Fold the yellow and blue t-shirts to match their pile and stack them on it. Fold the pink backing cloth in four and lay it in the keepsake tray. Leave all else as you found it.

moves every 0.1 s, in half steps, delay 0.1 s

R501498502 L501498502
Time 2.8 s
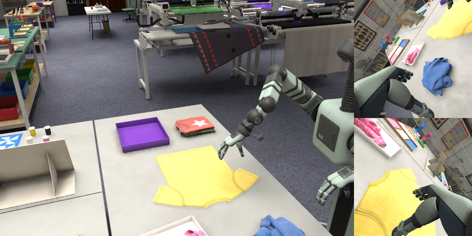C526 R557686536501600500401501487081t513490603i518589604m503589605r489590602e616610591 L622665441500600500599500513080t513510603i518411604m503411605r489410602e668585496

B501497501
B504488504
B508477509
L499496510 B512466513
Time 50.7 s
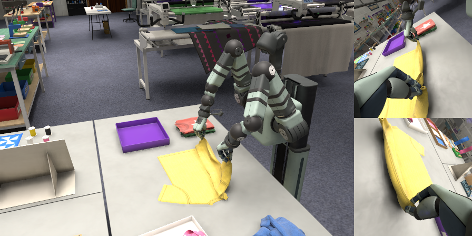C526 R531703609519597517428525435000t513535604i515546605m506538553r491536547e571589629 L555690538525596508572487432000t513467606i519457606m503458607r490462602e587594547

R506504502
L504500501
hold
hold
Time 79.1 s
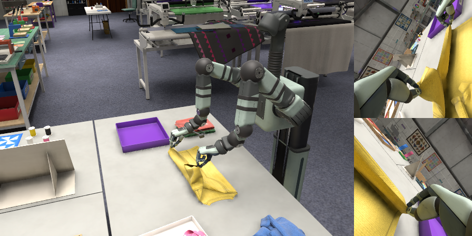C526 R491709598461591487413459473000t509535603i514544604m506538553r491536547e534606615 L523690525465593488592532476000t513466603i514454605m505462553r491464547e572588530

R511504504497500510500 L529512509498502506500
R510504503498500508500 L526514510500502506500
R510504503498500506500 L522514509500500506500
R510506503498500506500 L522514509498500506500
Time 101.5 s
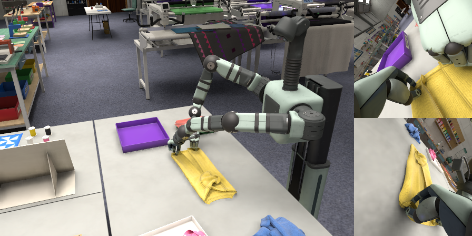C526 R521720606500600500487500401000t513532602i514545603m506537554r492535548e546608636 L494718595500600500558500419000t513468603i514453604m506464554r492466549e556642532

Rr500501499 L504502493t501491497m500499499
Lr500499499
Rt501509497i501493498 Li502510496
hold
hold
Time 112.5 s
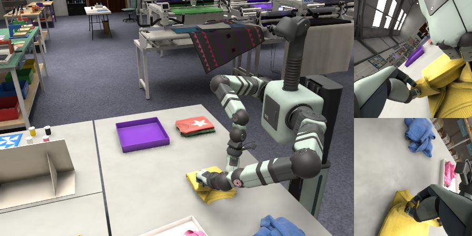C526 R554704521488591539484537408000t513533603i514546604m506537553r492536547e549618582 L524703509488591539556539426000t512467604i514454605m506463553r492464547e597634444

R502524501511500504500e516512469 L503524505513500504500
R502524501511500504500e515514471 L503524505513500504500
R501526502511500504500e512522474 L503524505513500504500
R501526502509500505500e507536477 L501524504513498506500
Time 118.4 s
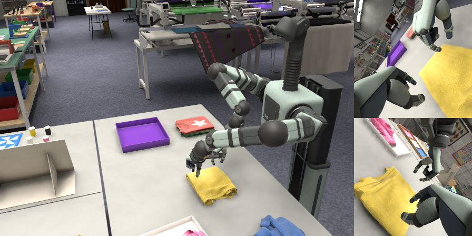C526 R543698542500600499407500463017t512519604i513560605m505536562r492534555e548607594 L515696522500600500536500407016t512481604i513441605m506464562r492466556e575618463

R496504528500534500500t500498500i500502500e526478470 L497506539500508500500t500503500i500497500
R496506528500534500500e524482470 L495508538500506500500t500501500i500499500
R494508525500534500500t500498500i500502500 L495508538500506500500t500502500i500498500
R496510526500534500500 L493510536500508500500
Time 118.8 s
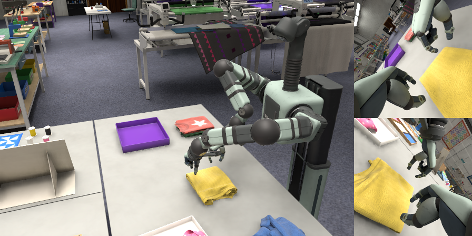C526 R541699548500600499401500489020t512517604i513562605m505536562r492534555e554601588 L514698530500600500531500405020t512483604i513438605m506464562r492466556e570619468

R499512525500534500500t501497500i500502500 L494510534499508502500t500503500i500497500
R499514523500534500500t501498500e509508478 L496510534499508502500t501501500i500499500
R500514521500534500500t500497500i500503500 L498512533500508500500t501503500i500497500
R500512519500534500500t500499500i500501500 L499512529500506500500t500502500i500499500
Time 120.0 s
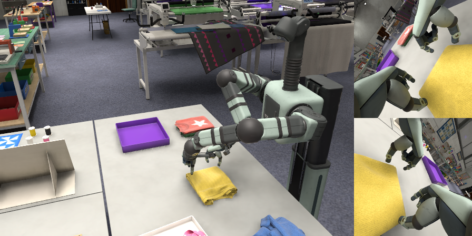C526 R540709557500600499416501554030t513510604i513568605m505536562r492534555e555610576 L511708543500600500517500401029t512490604i513431605m506464562r492466556e561625481

R501516502e489524503 L504516501
hold
hold
hold
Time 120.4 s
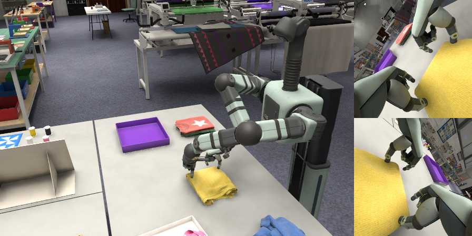C526 R540713557500600499416501554030t513510604i513568605m505536562r492534555e554614576 L512711543500600500516500401030t512490604i513431605m506464562r492466556e561627481

hold
hold
R500506500 L501506502
R500512500 L501512502
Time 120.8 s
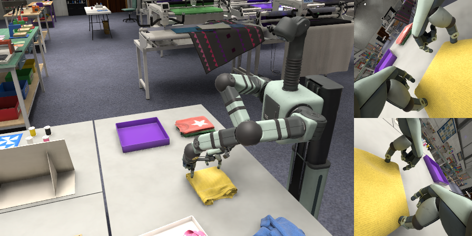C526 R540713557500600499416501554030t513510604i513568605m505536562r492534555e554614576 L512711543500600500517500401030t512490604i513431605m506464562r492466556e561627481

R502516501 L502514501
R502516501 L504514501
R502514501e494520498 L503516503
R502514501e491524501 L503516503
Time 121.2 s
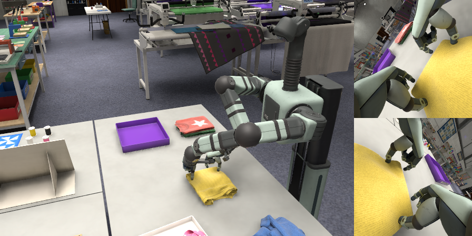C526 R540716557500600499416501554030t513510604i513568605m505536562r492534555e554617575 L512715543500600500517500401030t513490604i513431605m506464562r492466556e560629481

R500514500 L503514503
R499514502 L503512503
R502510501 L503508503
hold
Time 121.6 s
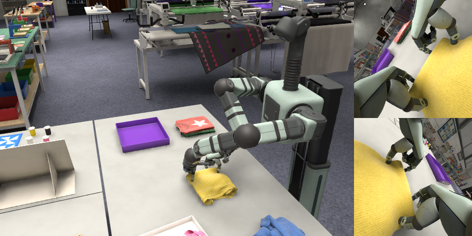C526 R540718556500600499416501554030t512510604i513568605m505536562r492534555e553620575 L512717544499600500517500401030t512491604i513431605m506464562r492466556e560631482

hold
R504508501t501503501i500498500 L501506498t501497501i500502500
R506508500i500497500 L501506496t501496500
R506510500t501509500i501492500m500500499r500500499 L502506494t501491499i501507499m500500499r500500499
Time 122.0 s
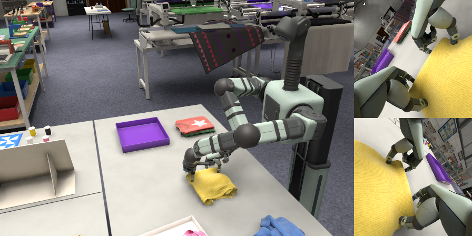C526 R540718556500600498416501554029t512511604i513568605m505536562r492534555e553620575 L512717544499600500516500401030t512490604i513432605m506464562r492466556e560631482

R506510500t500503500i500498500m500500501r500499500 Lt500497500i500502500m499500500r500501500
R506510500t500504500i499496500 L503506497t500496500i500504500
R506510500t500504500i499495500m500500501r500500501e497520497 L503506497t500496500i499504500
Li500505500
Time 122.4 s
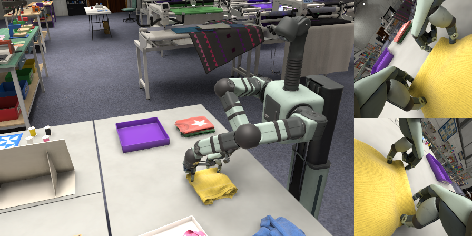C526 R541718556500600498416501554022t512515604i512563605m505536563r492533555e553620575 L512717543499600500517500401023t512486604i513437605m505464562r492467556e560631482

R506510500t500504501i500494500 L501506496t501495500i500505500r500499500
Ri500494500 Lt500492501i500505500
R506510500t501504501i501494500 L503506497t500489501i500505500
R506510500t501504500i501494500 L503506497t500490500i500505500
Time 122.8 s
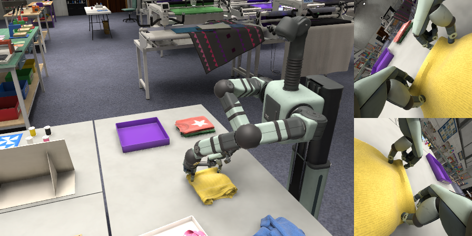C526 R542718555500600498416501554015t512519604i512557606m505536563r492534556e552622575 L512717542499600500517500401017t512482605i513441605m505464562r492466556e560631481

Rt501505500i501494500 Lt500500499i500506500
R504510499t500508500i500494499 L501508498i500506500
R506510500t500501500i500493499e500522494 L501508498i500507500
R506512500t501498500i501492499 L502506494i501508499
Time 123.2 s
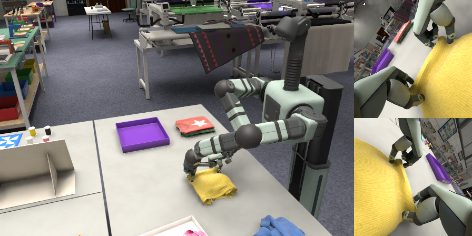C526 R542718554500600498416501554008t512523605i513552606m505536563r492534556e553622574 L512717541499600500516500401013t512480604i513446606m505464562r492466556e560631481

R504512501502500501500 L502506494i501508499
Rt500498500i501493499 Li501508500
R506510500i501493499
Rt501502500i501495498 Li501508499
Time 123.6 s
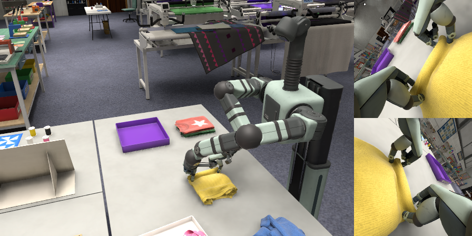C526 R542718555500600499416501554008t512522604i513548606m505536563r492534556e552623575 L512717541500600500516500401010t512480604i513452606m505464562r492466556e561631480

Rt501509499i502488496m500500498r500500498 Lt500500501i501505499
Rt502515497i503483493m500500497 Lt501492499i502512496m500500499r500500499
Rt502516496i503482492r500500497 Lt501485497i503517493m501500497r500500497
Rt501515495i503483492m500500497 Lt501481495i503520491
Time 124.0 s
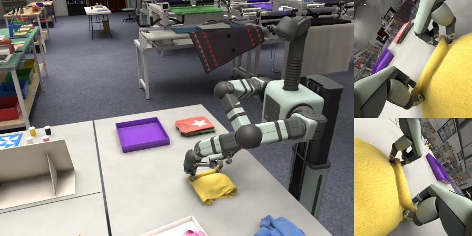C526 R543718554500600499416501554002t513525604i514543605m505536561r492534554e552623574 L513717541500600500516500401007t513480604i514457606m505464562r492466555e561630480

Rm500500497r500500498 Li503517492m500500497
Rt501514496r500500498 Lt501484496m500500497r500500498
Rm500500497r500500498 Li503516492r500500498
Rr500500498 Lm500500497r500500498
Rt501514496i502483493m500500497r500500498 Lt501483495i503517492r500500498
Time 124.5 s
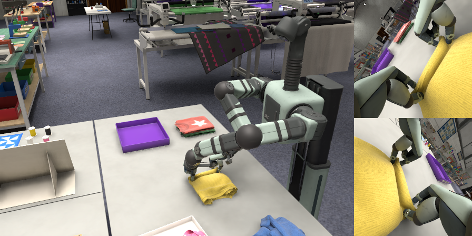C526 R543718554500600499416500554001t513527603i515543605m505536557r492534551e552624574 L513717541500600500516500401003t513477604i515460605m505463557r492466552e561631480

R501508502r500500498 L499504496m500500498r500500498
R501500502500498500500t501515496i502482492m500501498r500501498 L500496494500498500500m500500498r500500498
R500490500t501516495r500501498e507482496 L498488493t502481495i504518491r500500498
R500482500502498501500i502482491m500501499 L497482495500496500500m500499498r500499498
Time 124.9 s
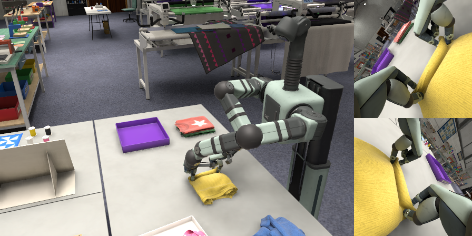C526 R543718554500600499416501554001t513526604i515542605m505537554r492534549e552623574 L513717540500600500517500401002t513477604i515460604m505463554r492466549e561630480

R502476501502496501500t501516495r500501499 L499476496
R501476502 L499474498t502481494
R499476504r500501499e505474506 L498474499500498500500r499499499
R499476504500498500500 L497474497500496500500
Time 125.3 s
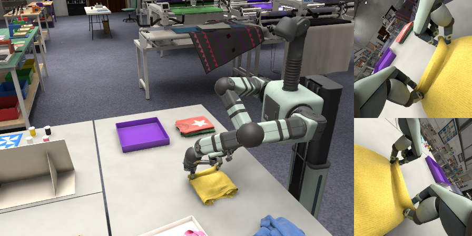C526 R542714554500600499415500552000t513527604i515542605m505538553r492535547e554618575 L512713539500600500518500402002t513476605i514460604m505462553r492465547e562627478

R500476500500496500500 L495474494
R500476500 L497474495499498502500
R499476502500498500500e507476504 L497474497499498502500
R499478502e509474505 L497474497500498500500
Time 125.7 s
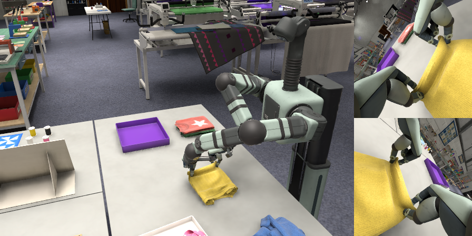C526 R541709554500600499414500550000t513527604i515543605m505538553r492536547e555613576 L512708538500600500520500402002t513476605i514460604m505462553r491464547e563624477

R499480502500498500500e505482506 L499476498500498500500
R501488502
hold
hold
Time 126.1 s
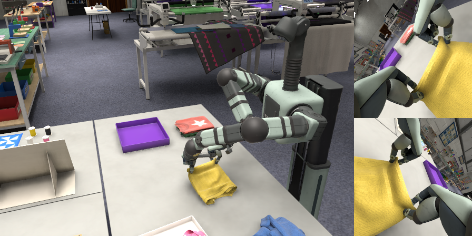C526 R541705554500600500413500549000t513527604i515543605m505538553r492536547e556609577 L511703538500600500521501402002t513476605i514460604m505462553r491464547e564621476

hold
hold
R499482502500496500500e507480504 L497480497500494500500e504498495
R496466501500490500500e515458511 L494464492500490500500e509490490
R494458500499490502500e516456517 L495458490499490502500e509484490
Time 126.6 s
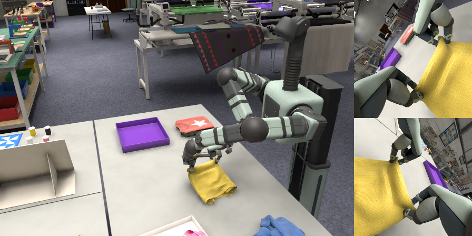C526 R540703554500600500412500548000t513527604i515543605m505538553r492536547e557607577 L511702537500600501523500403002t513476605i514460604m505462553r491464547e565621476

R493458502500490500500e518458518 L494460492499490502500
R491460503498490499500e519456518 L492460491500490500500t502481494
R490462505500490500500e514462521 L494460494500490500500
R492464506500490500500 L494460494498488499500
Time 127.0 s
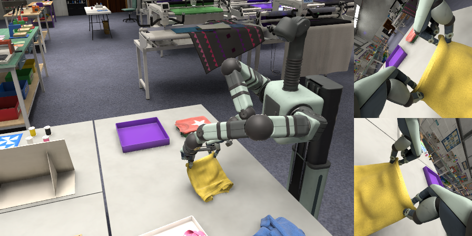C526 R538695553500600499409500542000t513527604i515543605m505538553r492536547e561597581 L510694535500600501530501405002t512476604i515460604m505462553r491464547e567617474

R492464506500490500500 L494460492500488500500
R490464505500488500500 L496462493500490500500
R488464505500488500500 L498462493499490502500
R488464505500486500500 L498462493499486502500
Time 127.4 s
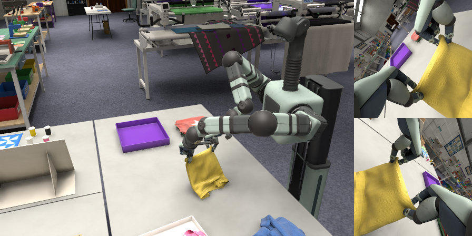C526 R535687554500600499406500534000t513527604i515543605m505538553r492536547e563591586 L509686533500600500538500407002t512476604i515460604m505462553r491464547e570613472

R489464507500482500500 L498462493500482500500
R488462507500480500500 L497460491500480500500
R485462508500480500500 L497460491500478500500
R485462508498480499500 L499460491500478500500
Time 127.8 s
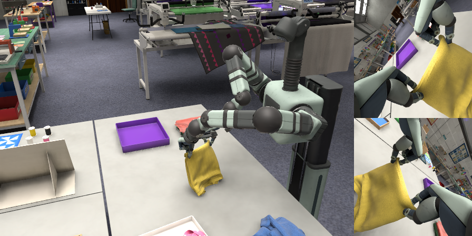C526 R532679555500600500402500522000t513527604i515543605m505538553r492536547e564586593 L508678532500600501549500413002t512476604i515460604m505462553r491464547e573609471

R483462509498480499500 L500460492500480500500
R480462511500480500500 L500462492500480500500
R482466511499480502500 L500464492500480500500
R483468509499480502500 L500466492498480499500
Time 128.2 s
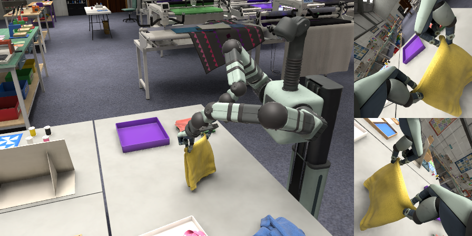C526 R528671556501600499400501507000t513527604i515543605m505538553r492536547e565582603 L508670530500600501562501421001t511476604i515460604m505462553r491464547e576605469

R483470509500480500500 L502468494498480501500e509490499
R480472511500480500500 L501472496499480502500t503481494
R479476513500480500500 L501474496500480500500
R480478511499480502500 L503478497500480500500
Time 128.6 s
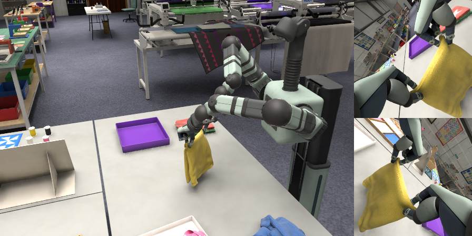C526 R524665557500600499400500492000t514527604i515543605m505538553r492536547e565580612 L508664528500600500573500432001t511476604i515461604m505462553r491464547e579602469

R483480509501478502500 L503480497499480502500
R483480507501478502500 L505480497501480504500
R483480507501480504500 L504482499501480504500
R481480507499480504500 L504482499501478502500
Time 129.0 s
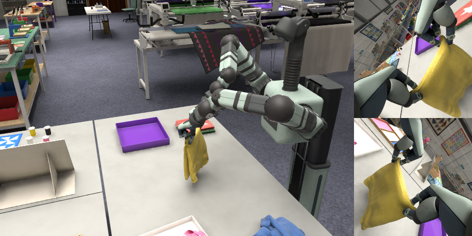C526 R519661558499600500403499476000t514527604i515543605m505538553r492536547e565580619 L508659527498600501583502444001t510476604i515461604m505462553r491464547e581599469

R481480507499478504500 L504482499499478502500
R479484506501478502500 L506484500499480502500
R481486507501478502500 L508484500501480504500
R482486505499480504500 L506484500501480504500
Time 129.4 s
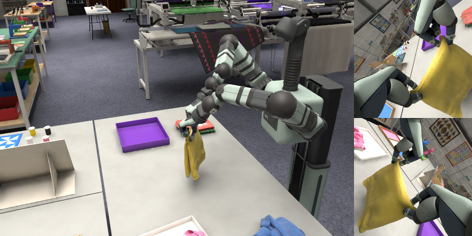C526 R515657559497600500408497461000t514527604i515543605m505538553r492536547e564581626 L508656527496600501591503458001t510475604i515461604m505462553r491464547e582596470

R482486505499480504500 L506486500499480502500
R481488507501478502500e488516526 L508488502499478502500
R481488507501478502500 L508488502501478504500
R481488507501480504500 L508488500501480502500
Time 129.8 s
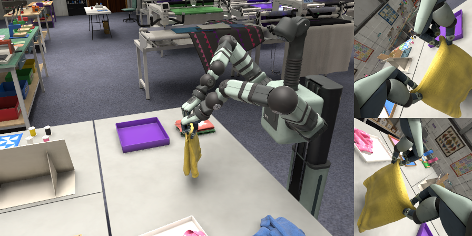C526 R511654560495600500415495447000t514527604i515543605m505538553r492536547e563583631 L509653527494600500596506473001t509475604i515461604m505462553r491464547e583593473

R484490505499480504500 L508490500499480502500
R484492504499478504500 L508494500499478502500
R482494503501480502500 L508496500499480504500
R489498503501488502500 L506498500499488502500
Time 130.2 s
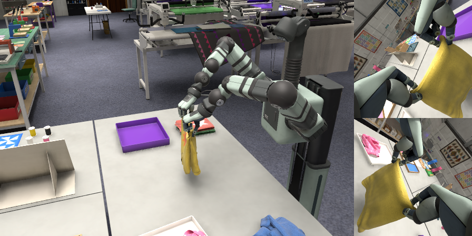C526 R506652560492600498425493434000t514527604i515543605m505538553r492536547e562586635 L511651527492600500599508489001t509475604i515461604m505462553r491464547e583590476

L504498499
R501498502500500500500
hold
hold
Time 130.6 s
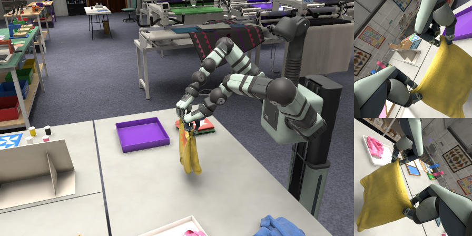C526 R505652560492600499429493430000t514527604i515543605m505538553r492536547e561586636 L511651527491600499599509495001t509475604i515461604m505462553r491464547e583588478

hold
hold
hold
hold
